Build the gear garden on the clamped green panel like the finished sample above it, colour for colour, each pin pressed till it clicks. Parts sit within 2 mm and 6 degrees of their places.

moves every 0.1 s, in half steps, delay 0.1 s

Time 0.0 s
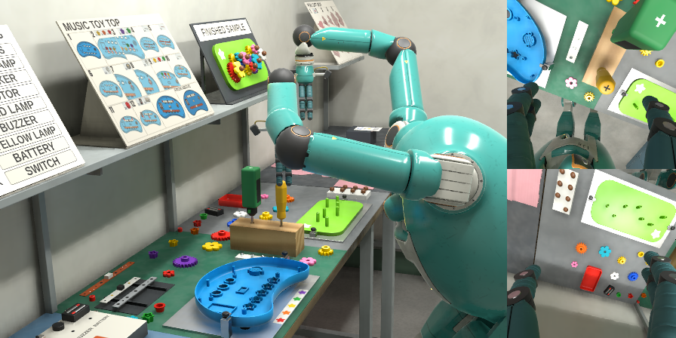C515 R538589780500600500496500400126t500425646i512574647m488574647e611545771 L515611673500600500504500600126t500575645i512426647m488426647e519579603

hold
R500494500 L500494500
R503482500e504478493 L500482500e503482500
R503468500e508456488 L503466500500500503500e508464500
R503454500500500503500e507446490 L503454500e513450498
R503446500e505446491 L501446499e514444499
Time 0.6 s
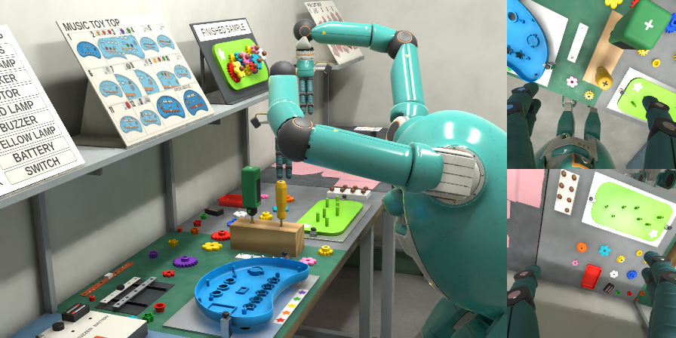C515 R539584780500600500496500400126t500425646i512574647m488574647e612540769 L515605673498600500504500600126t500575645i512426647m488426647e520574603

R503444500e504446493 L500442500500500500500e516440501
R500452500501500501500e506450497 L501450501e517444499
R500456500e506452500 L501458501e517448499
R503454500499500501500e506452500 L501456499500500503500e518448498
R503456500499500501500e506454500 L501456499e521448498
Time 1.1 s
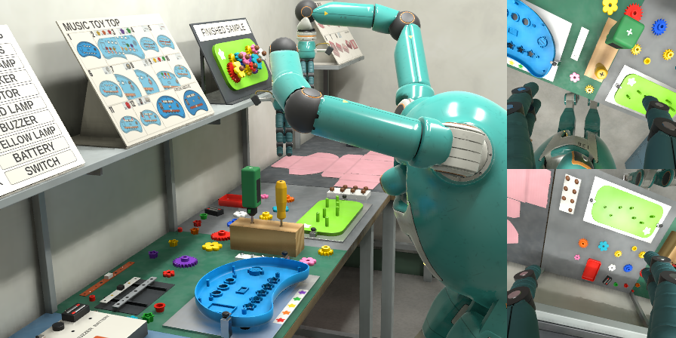C515 R539569780498600501496501400126t500425646i512574647m488574647e613525768 L516590673498600500504500600126t500575645i512426647m488426647e525559603

R503460500e504454501 L501460501e523448499
R500464500e504454501 L501462501e527450500
R499462501e503450497 L500460500e531448502
R497466500e498450490 L497466500e535450503
R496478499500500497500e492452485 L497480500500500497500e537460504
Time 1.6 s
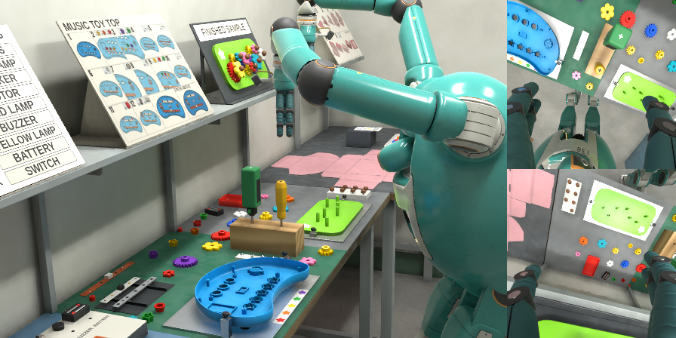C515 R540558780498600500496500400126t500425646i512574647m488574647e614512767 L516578673497600500504500600126t500575645i512426647m488426647e532544603

R492494500e487464482 L496498499500500494500e530478506
R490506502500500497500 L493508499
R494510500 L494512500
hold
hold
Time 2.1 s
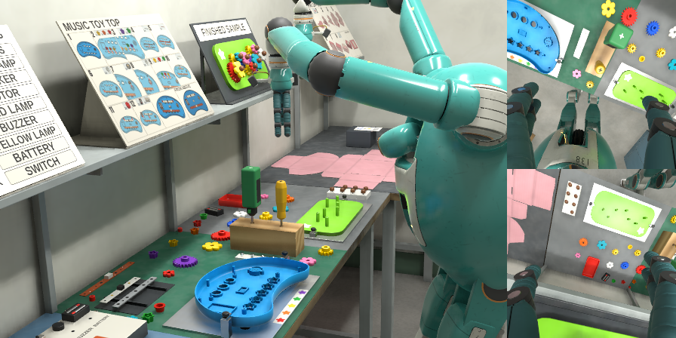C515 R538558779501600500496500400126t500425646i512574647m488574647e610505764 L515579673500600500504500600126t500575645i512426647m488426647e537539604

hold
R500510494492500506500e512518525 L505498480500494500500e500490476
R495522487481498512500e523538549 L508502456500488500500e502482448
R491530481474498517500e528548556 L515508424500478500500e502488415
R489532474471498520500 L523512399500466500500
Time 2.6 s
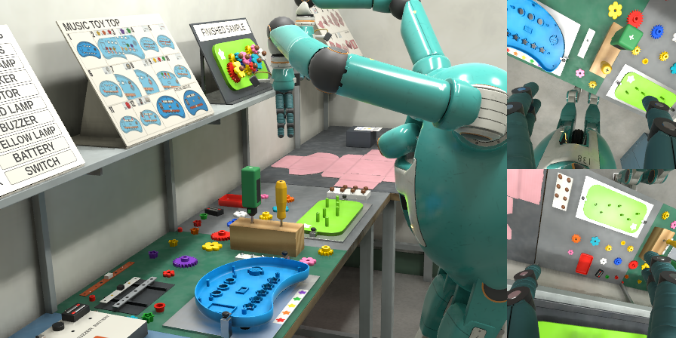C515 R537560777494599491497491400126t500425646i512574647m488574647e613509769 L516579667499600500497500600126t500575645i512426647m488426647e537537599

R485536467468496522500 L526516377500456500500
R480534463468496522500 L527516370501448499500
R477532460470496521500 L526516374500442497500
R476528456470496521500 L525518376499436499500
R475524453473498521500 L526522374499432499500
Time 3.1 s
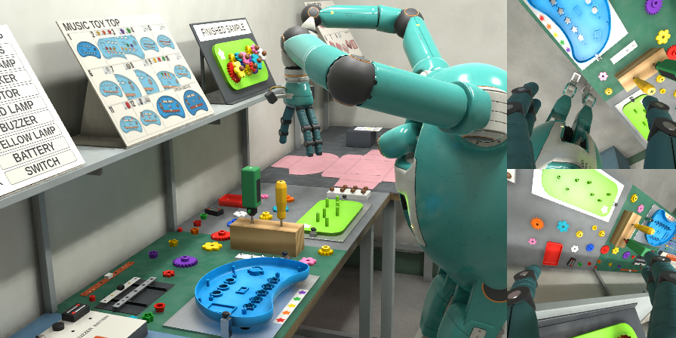C515 R531570767476590463505463407126t500425646i512574647m488574647e620524783 L523584633500600500452500588126t500575645i512426647m488426647e543538565

R477522451474498522500 L526526366499430499500
R477520451477500522500 L523524363499432499500e589502392
R475520453478504521500 L520522366500432500500e600498404
R478520456477506519500 L525520370500434500500e607496416
R480516454477508519500 L527518370499436499500e612500426
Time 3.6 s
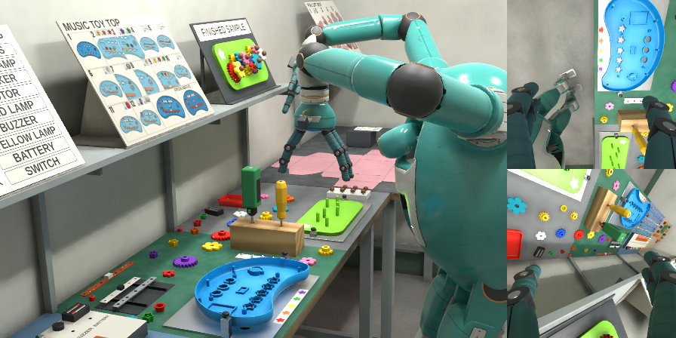C515 R524575753459572444514444418126t500425646i512574647m488574647e623527785 L529591596499600500408499540126t500575645i512426647m488426647e565540535

R480516457475512518500 L529518371499440499500e609504440
R480516460477516516500 L525516376500444500500
R481520461478518515500 L521518377500450500500
R483520462478518512500 L517518390499460499500
R482520464478520509500 L512516413499474499500
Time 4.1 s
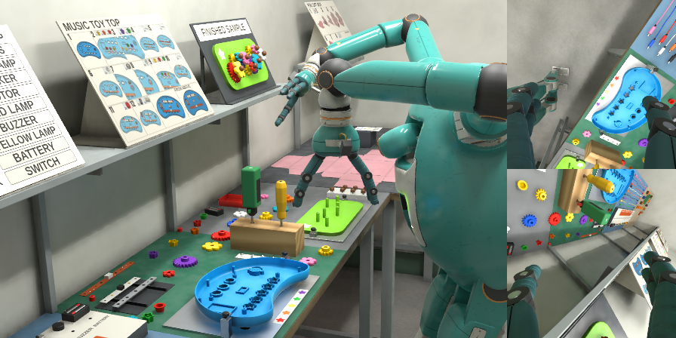C515 R518580742441551437514430430126t500425646i512574647m488574647e624529785 L536596562500600501401500488126t500575645i512426647m488426647e595539520

R480522465479522508500 L506512440499484501500
R483522465480522504500 L503506470
R484526464482522499500
R484526464484520496500
R483524462488518495500
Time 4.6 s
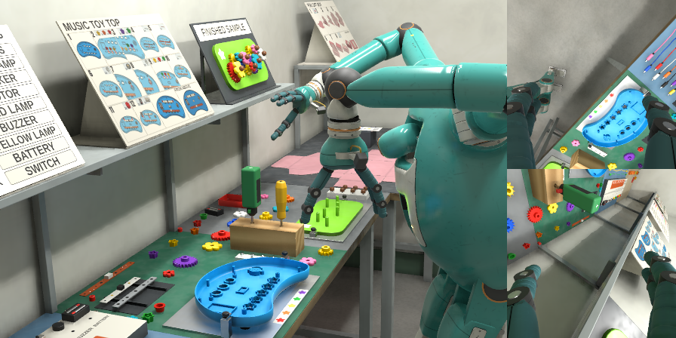C515 R513586732427538443503418443126t500425646i512574647m488574647e621535789 L537598551500600500403500477126t500575645i512426647m488426647e604538518

R486524460491518492500
R487526455492514488500
R488526454497512486500
R490526455501508482500
R495526455506506479500 L499500499
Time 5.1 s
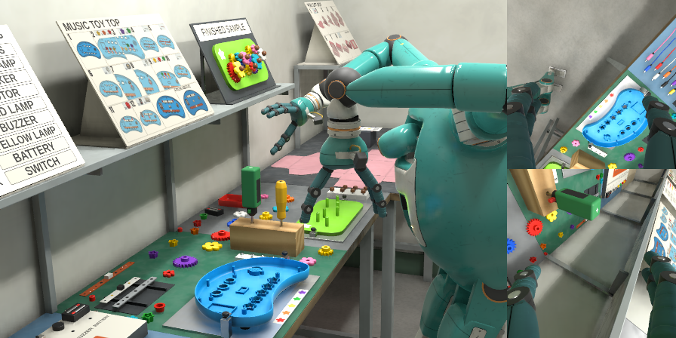C515 R509594720424543451486415448126t500425646i512574647m488574647e612544791 L537598551500600500403500478126t500575645i512426647m488426647e604538518

R498526455511504480500
R504524457515500478500
R510524460519496477500
R517520461522492476500
R524516459525488476500
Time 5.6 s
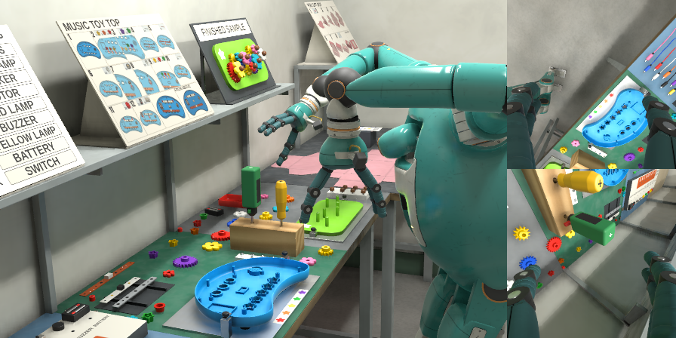C515 R511601709435564458469428438126t500425646i512574647m488574647e597550790 L537598551500600500403500478126t500575645i512426647m488426647e604538518

R531514461527484476500
R540512463529480475500e444488473
R545510468531476472500
R550510473533474473500
R553508475533472473500
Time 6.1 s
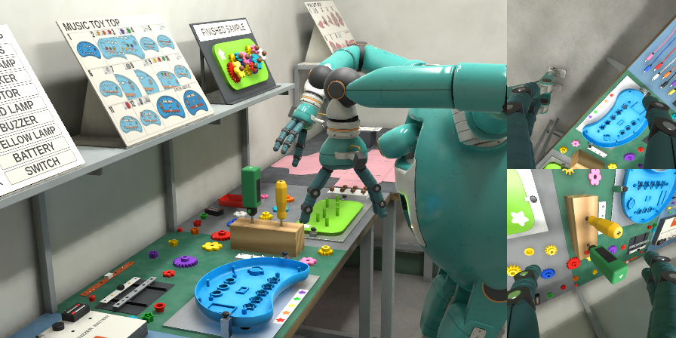C515 R521605699460587469469456416126t500425646i512574647m488574647e582548783 L537598551500600500403500478126t500575645i512426647m488426647e604538518

R556504475533470473500
R557498477534470472500
R556492478531470472500
R549486480530474473500
R539482484526478478500
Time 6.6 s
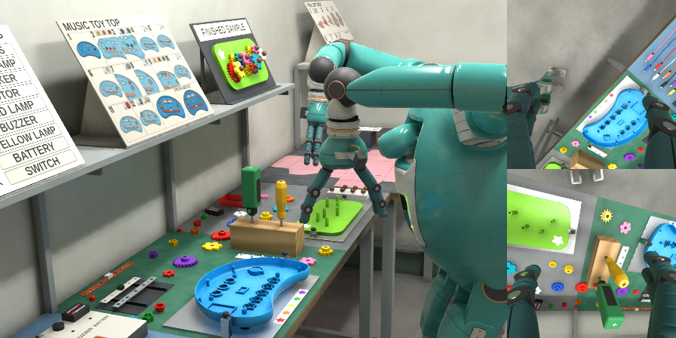C515 R537605693490599491488490401126t500425646i512574647m488574647e566545772 L537598551500600500403500478126t500575645i512426647m488426647e604538518

R522488491515486487500
R507496498
hold
hold
hold
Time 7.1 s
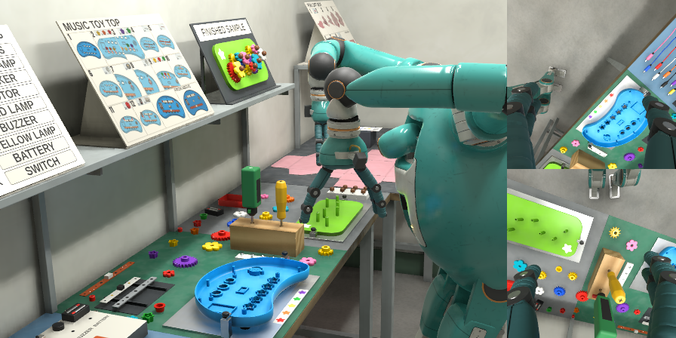C515 R542603692499600500496500400126t500425646i512574647m488574647e560543764 L537598551500600500403500478126t500575645i512426647m488426647e604538518

hold
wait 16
B500500499
B503497492
B507492478
B512486462
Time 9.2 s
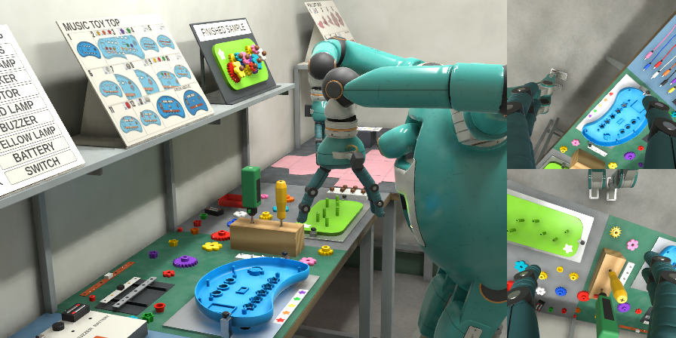C515 R542603694499600500494500400126t500425646i512574647m488574647e561543766 L535598553499600500402499479126t500575645i512426647m488426647e603538519

B516480448
B520477439
L500498503 B521474433
B521474431
B521474432
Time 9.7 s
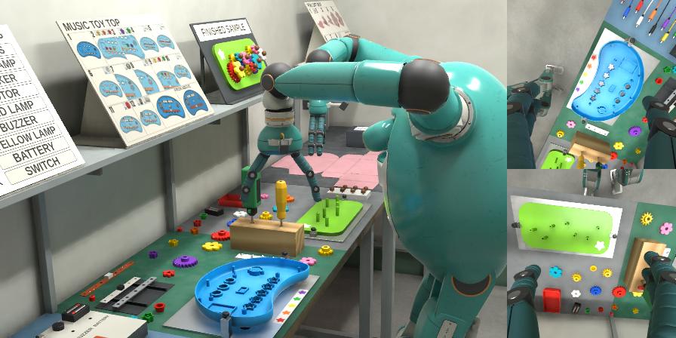C515 R543603723499600500473500404126t500425646i512574647m488574647e576543787 L506598587500600500400500501126t500575645i512426647m488426647e568538537

B519477438
B516481449
B512486461
B508491475
hold
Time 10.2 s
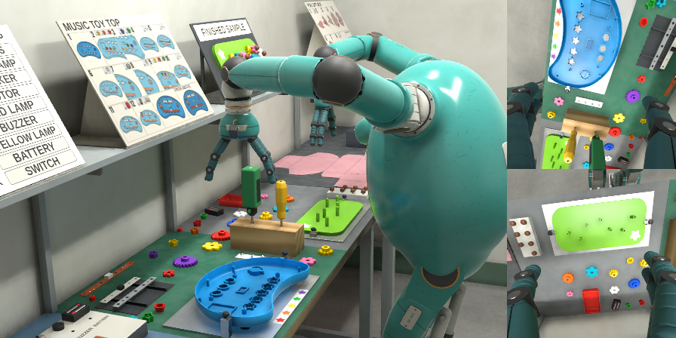C515 R551603750499600500455500411126t500425646i512574647m488574647e597543807 L487598624500600500402500521126t500575645i512426647m488426647e536538564

hold
hold
hold
hold
R497502503t500501500i500499500m500499500
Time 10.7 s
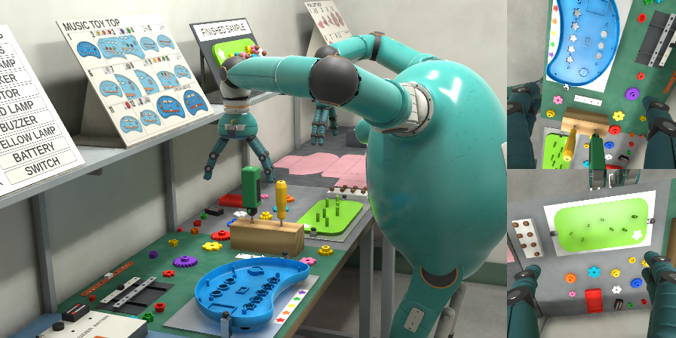C515 R552603750499600501454500411126t500425646i512574647m488574647e599543808 L487598624500600500402500521126t500575645i512426647m488426647e534538566

R489512500t500509500i500491500m500491500
R477528498t500512500i500488500m500488500
R456550498t500511500i500489500m500489500
R438568500t500508499i500490499m500490499
R426582497t500506500i500489500m500489500
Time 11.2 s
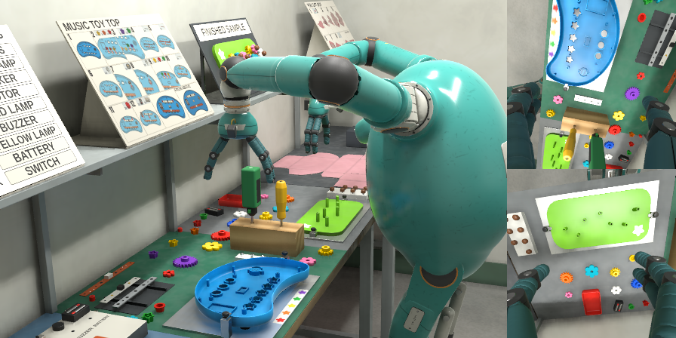C515 R544612750500600500454500411106t500438646i512561647m488561647e595546807 L487598625500600500402499521126t500575645i512426647m488426647e534538566

R421588495t500506500i500489500m500489500
R422590496500502500500t500506500i500488500m500488500
R421590500t500507500i500489496m500489496e450552465
R417594502t500508500i500488491m500488491e449552458
R415594498t500509500i500487485m500487485e450556451
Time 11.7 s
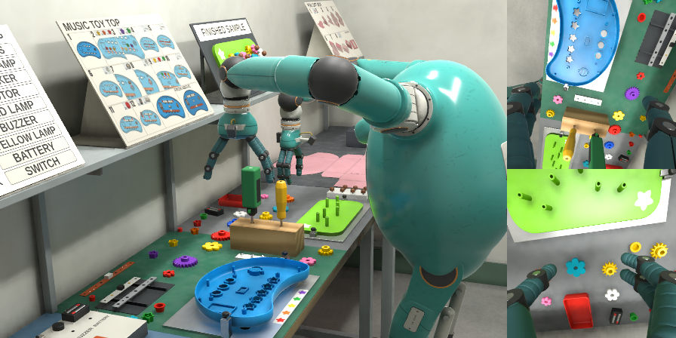C515 R523636750501600500453501412078t500447646i512542645m488542645e579562799 L487598625499600500402499521126t500575645i512426647m488426647e534538566

R418588495t500509497i500489488m500489488
R425576493t500509493i500490493m500490493
R446560494t500509489i500490497m500490497
R469540496t500512487i500494499m500494499
R486520498t500510490i500494499m500494499
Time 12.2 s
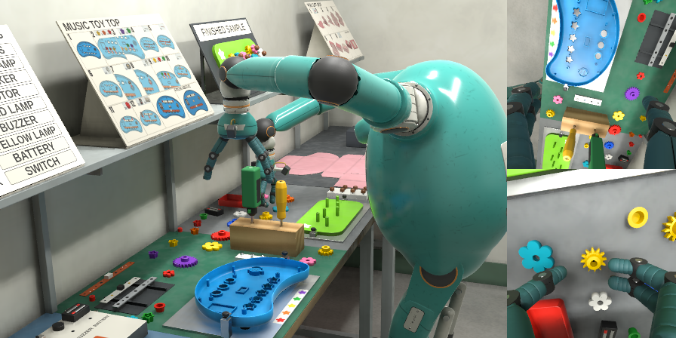C515 R504657748501600500453501412045t500463637i512525631m488525631e567576785 L487598625500600500402500521126t500575645i512426647m488426647e534538566

Rt500508495
Rt500506498i500497500m500497500
Rt500505500
Rt500504500i500501500m500501500
Rt500505499i500499499m500499499
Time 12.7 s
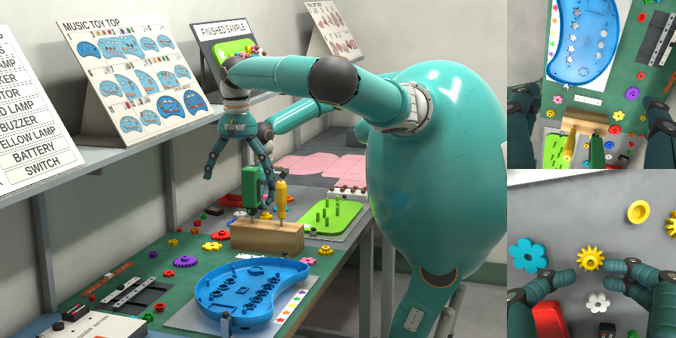C515 R503658748500600500453500412029t500475629i512521630m488521630e566578783 L487598625500600500402500521126t500575645i512426647m488426647e534538566

Rt500503500i500500501m500500501
R499498499t500501500i500498500m500498500
Rt500503499i500496499m500496499
Rt500501500i500501500m500501500
Ri500501500m500501500
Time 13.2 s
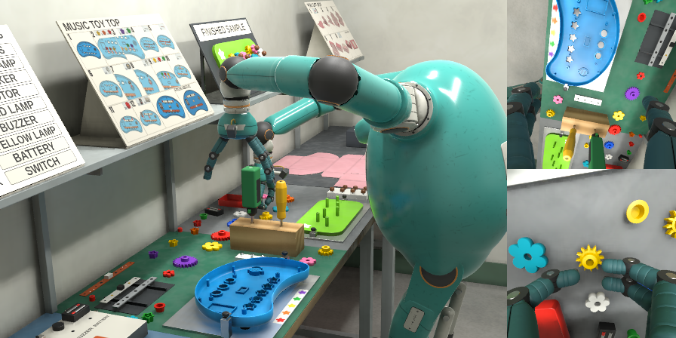C515 R503658748500600500453500412022t500479629i512518630m488518630e566578783 L487598625500600500402500521126t500575645i512426647m488426647e534538566

Rt500499501
R504506501
R509514502
R510522504499500499500
R507526501
R503524500
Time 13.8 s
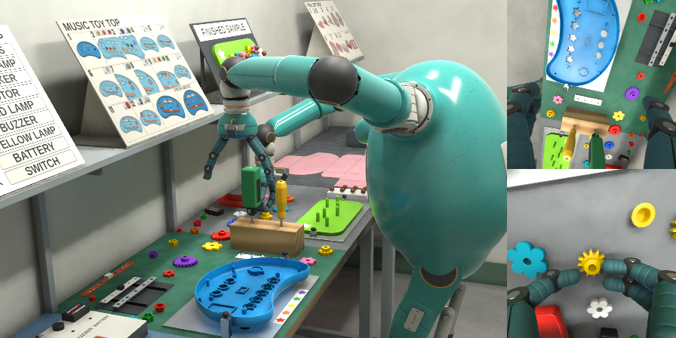C515 R505661748500600500453500412024t500479630i512520630m488520630e567579783 L487598625500600500402500521126t500575645i512426647m488426647e534538566

R500516500
R500510500
hold
hold
hold
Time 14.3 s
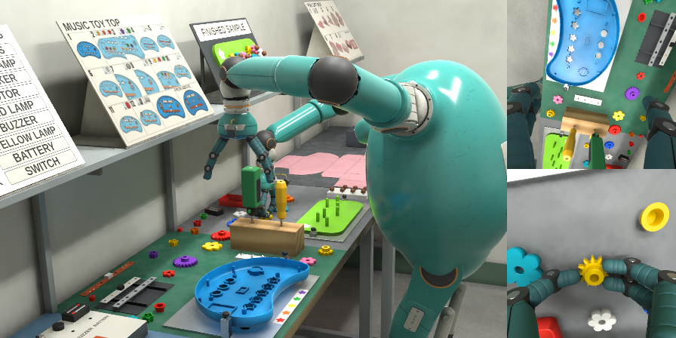C515 R505665748501600500453500412024t500478630i512520630m488520630e567582783 L487598625500600500402500521126t500575645i512426647m488426647e534538566

Rt500506500i500495500m500495500
hold
hold
Rt500503500i500495500m500495500
Rt500498500i500495500m500501500
Rm500501500
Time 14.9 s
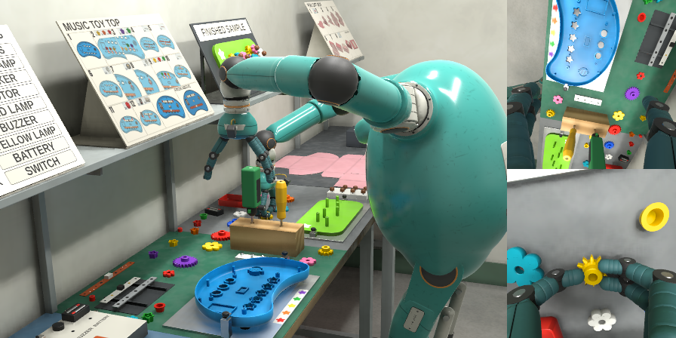C515 R505665748500600500453500412015t500484630i512515630m488516631e567582783 L487598625500600500402500521126t500575645i512426647m488426647e534538566

Ri500495500
Rt500502499i500500499m500498500
Rt500505498i500499499m500496499
Rt500504498i500500499
Ri500498499
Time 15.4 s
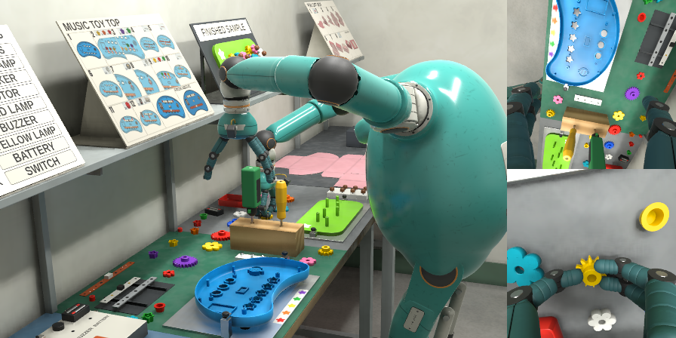C515 R505665748500600500453500412014t500483629i512511630m488516631e567582783 L487598625500600500402500521126t500575645i512426647m488426647e534538566

R500492500t500504498m500496498
R501482501i500497498
R516474504500498500500m500495498
R543472507500494500500t500504499e524472539
R576474513500488500500i500496499e542468558
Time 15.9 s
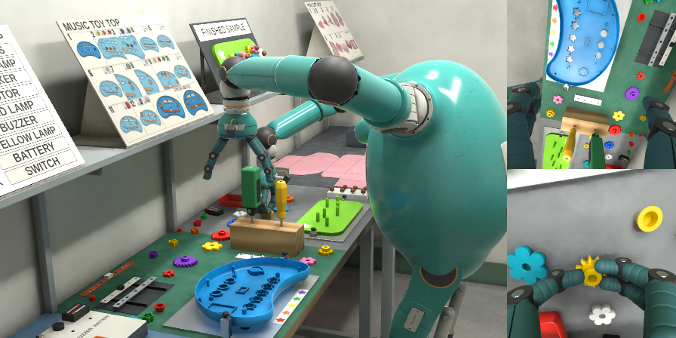C515 R506661749500600500454500411012t500484629i512511630m488515631e568580785 L487598625500600500402500521126t500575645i512426647m488426647e534538566

R604476520500480500500t500505498e562468571
R623476521500474500500i500496498m500494497e575468575
R627468519499470499500t500506498i500495498
R621468519500472497500t500506497i500495497m500493496
R610472523500478497500
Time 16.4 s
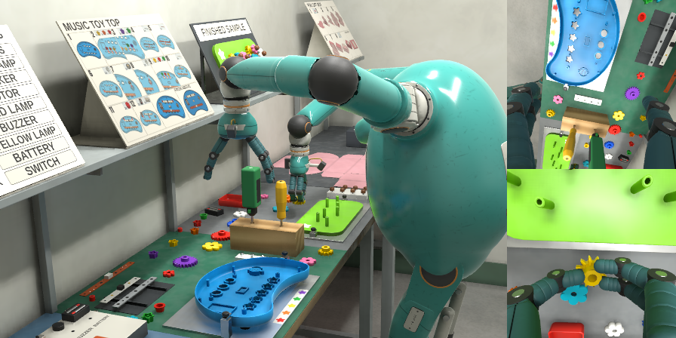C515 R534654753499600500472500404012t500484629i512511630m488515631e585571803 L487598625500600500402500521126t500575645i512426647m488426647e534538566

R589482519500484497500
R556498513500490497500
R530506509
hold
R501500501500500500500
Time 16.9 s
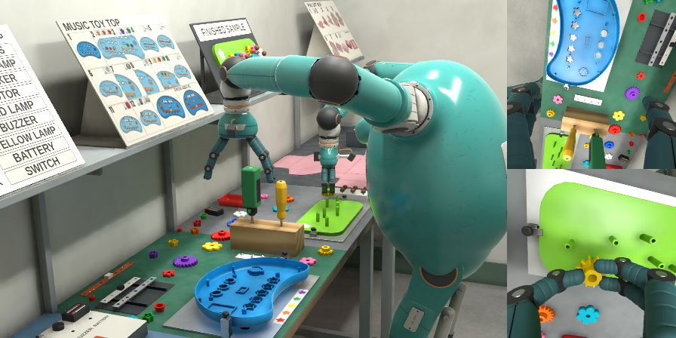C515 R555650757500600500485500401012t500484629i512511630m488515631e600566811 L487598625500600500402500521126t500575645i512426647m488426647e534538566

hold
hold
R494508500500504500500
R490514502500506500500
R493514502500506500500
R496510502500502500500
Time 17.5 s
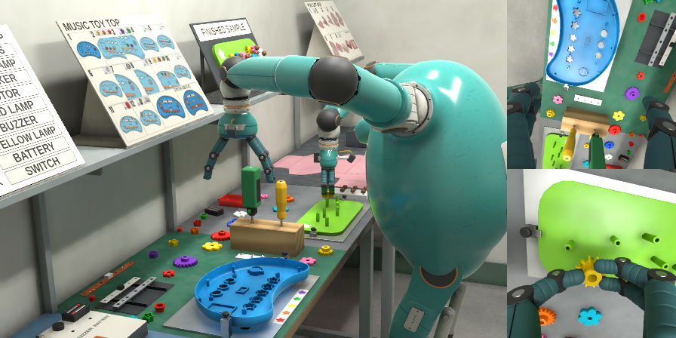C515 R554652757500600500483500402012t500484629i512511630m488515631e600567811 L487598625500600500402500521126t500575645i512426647m488426647e534538566

R499510499
R499510499
R499516501
R499522504
R499524504t500505498i500496498m500493497
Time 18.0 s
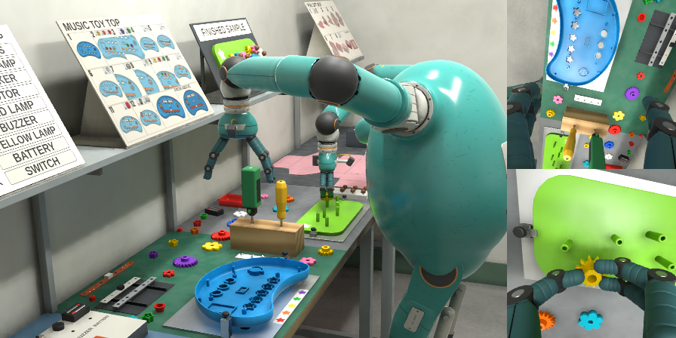C515 R553655757500600500482500402012t500484629i512511630m488515630e599569810 L487598625499600500402499521126t500575645i512426647m488426647e534538566

R500522503t500504499m500494497
R500520503t500505499m500493497
R499518501t500506498i500495498
hold
Rm500492496
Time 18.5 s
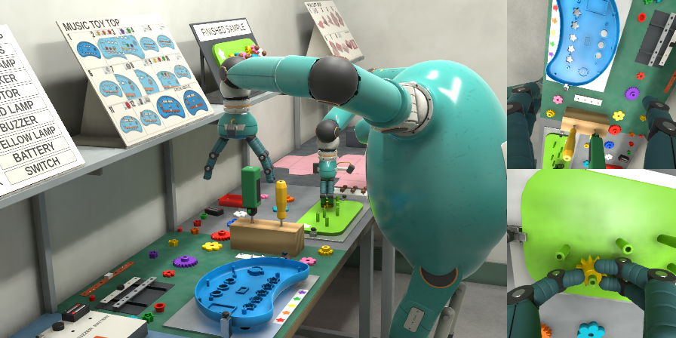C515 R553660757500600500482500402012t500484629i512511630m488516631e599573810 L487598625500600500402500521126t500575645i512426647m488426647e534538566

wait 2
Rt500503499i500497499m500496499
R499500501t500501500i500499500m500499500
Rt500498500i500502500m500502500
R499496501t500497500i500503500m500503500
R499486501t500496500i500504500m500504500
R497472500t500496500i500508500m500505500
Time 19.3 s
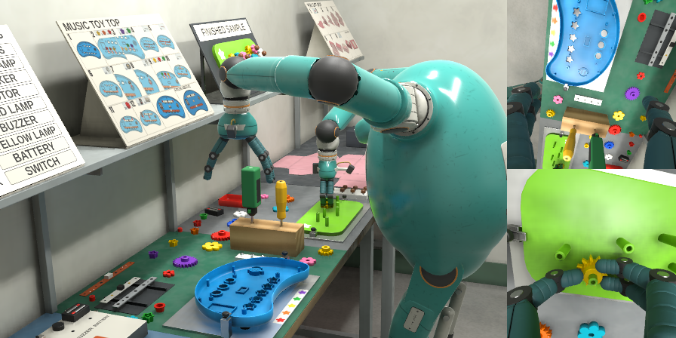C515 R553660758500600500482500402017t500482630i512513631m488518631e599573810 L487598625500600500402500521126t500575645i512426647m488426647e534538566

R494464503i500507500m500502500e500470503
R486466515500498500500
R463482540500492500500
R439498566500486500500
R420508587500480500500
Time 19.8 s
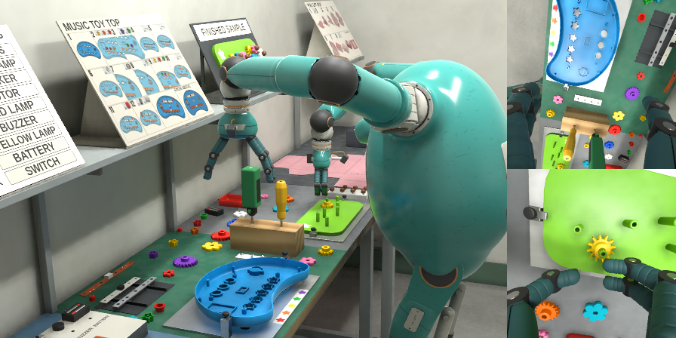C515 R547653764500600500486500401025t500478630i512520631m488521631e599567811 L487598625500600500402499521126t500575645i512426647m488426647e534538566

R410512597500474500500
R411512600500474500500
R417510595500478500500
R441512570501486501500
R465516541501492501500e477508487
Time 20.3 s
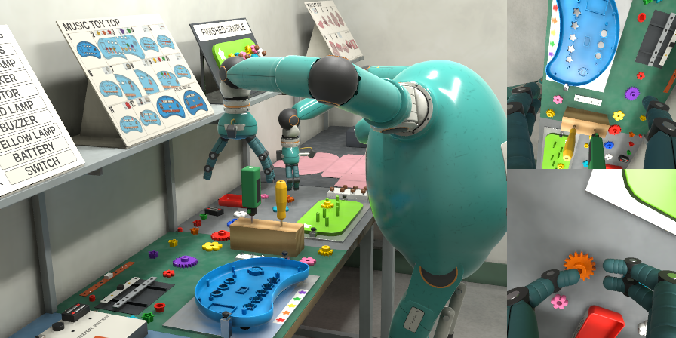C515 R525656789501600499506499400025t500478630i512521631m488520631e593570808 L487598625500600500402500521126t500575645i512426647m488426647e534538566

R485512516e487502493
hold
R500500500
hold
hold
R503512500501504501500
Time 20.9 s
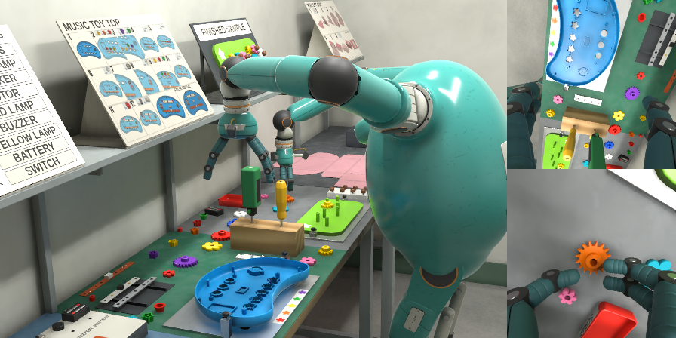C515 R522657793500600500508500400025t500478630i512521631m488520631e590571806 L487598625500600500402499521126t500575645i512426647m488426647e534538566

R506522497501506501500
R504526496
R500524497
R500520500
R500514500
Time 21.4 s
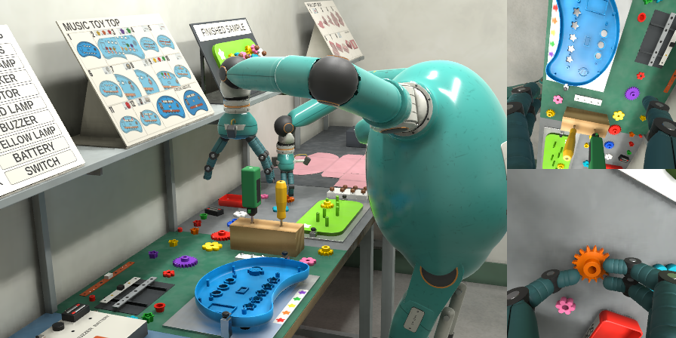C515 R522663792500600500506500400025t500478630i512521631m488520631e590574806 L487598625500600500402500521126t500575645i512426647m488426647e534538566

hold
R501502499
hold
hold
Rt500506500i500496500m500495500
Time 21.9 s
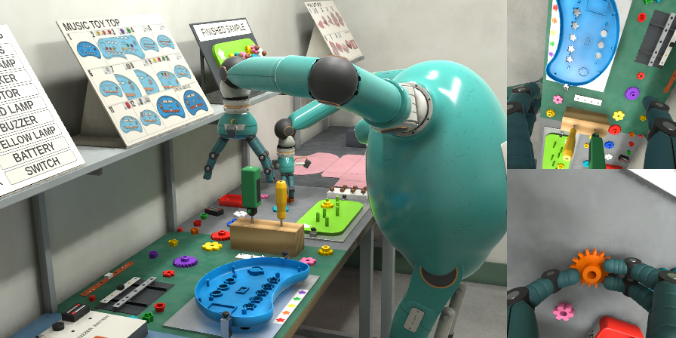C515 R523664792500600500506500400025t500478630i512521631m488520631e590575805 L487598625500600500402500521126t500575645i512426647m488426647e534538566

Ri500495500
Rt500506500i500495500m500495500
Ri500495500m500495500
Rt500498500i500498500m500495500
Rt500498499m500499499
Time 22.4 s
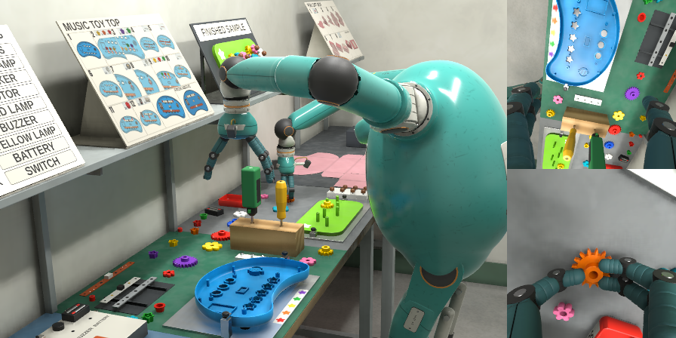C515 R523664792500600500506500400014t500484630i512516631m488515631e590575805 L487598625500600500402500521126t500575645i512426647m488426647e534538566

Rt500501498i500498499m500499499
Rt500505497i500496498m500498498
Rt500504498i500498498m500499499
Rm500498499
Ri500498499
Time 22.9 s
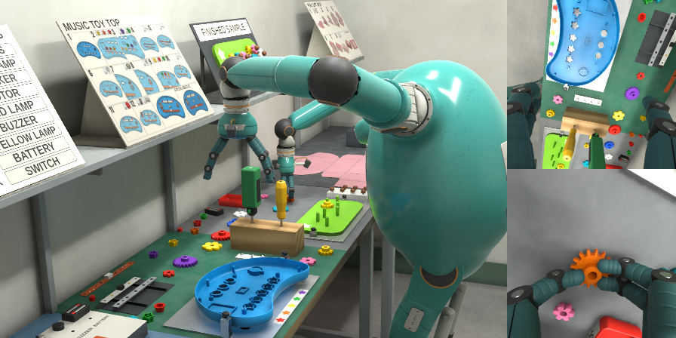C515 R523664792500600500506500400013t500484628i512515630m488514630e590575805 L487598625500600500402500521126t500575645i512426647m488426647e534538566

Ri500497499
Rt500504499i500496499m500496499
R500498500m500496498
R500486500i500496498
R503474497i500495498m500496498
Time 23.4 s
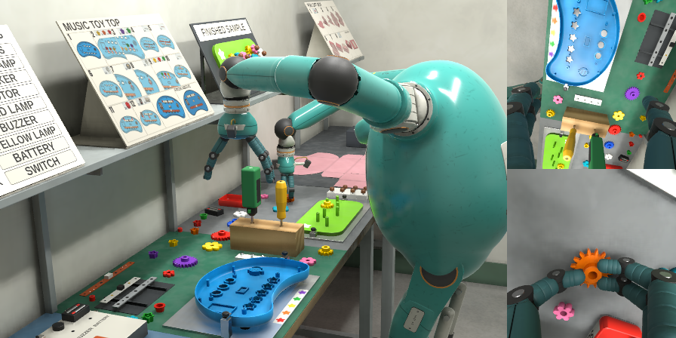C515 R523664792500600500506500400013t500484629i512514631m488514631e590575805 L487598625500600500402500521126t500575645i512426647m488426647e534538566

R521470484500496500500
R545474466499492499500
R570472448499488499500m500495498
R588470434500482500500e546464524
R599472428500478500500t500505498i500495497m500495497
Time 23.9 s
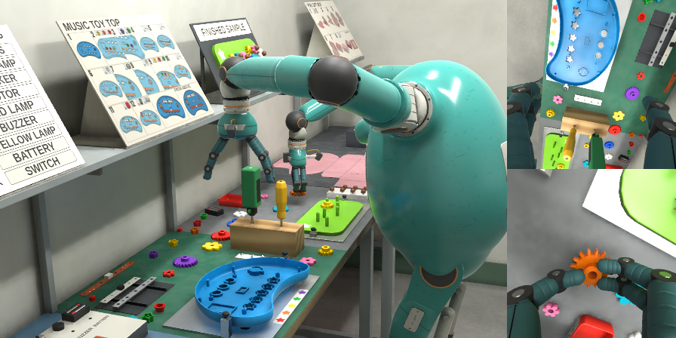C515 R534656783500600500513500401012t500484629i512514631m488513631e596569809 L487598625500600500402500521126t500575645i512426647m488426647e534538566

R602474431499478499500
R597478437500482497500
R584482444500484497500
R558494461499490499500
R533506476499496499500
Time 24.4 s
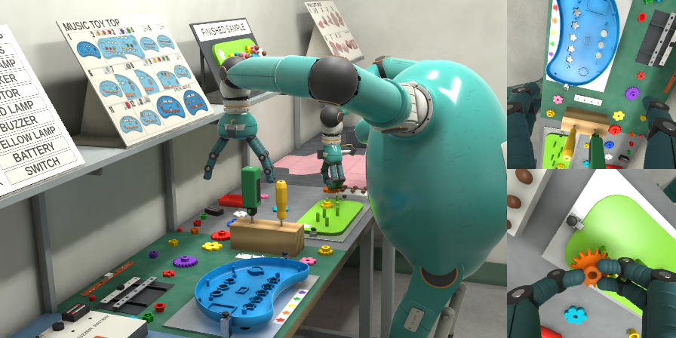C515 R559650766500600501530501405012t500484629i512514631m488513631e608563814 L487598625500600500402500521126t500575645i512426647m488426647e534538566

R514508488499498499500
hold
hold
hold
R500504500500492500500
R499506499500484500500
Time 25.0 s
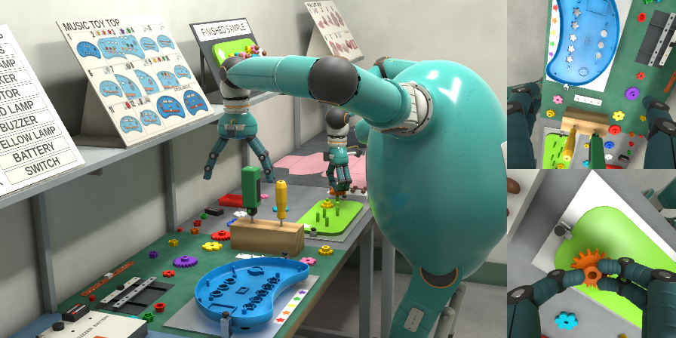C515 R562651764500600500532500405012t500484629i512514631m488513631e609564814 L487598625500600500402500521126t500575645i512426647m488426647e534538566

R499506499500488500500
R500508500
R500510500
R500512500
R500516500
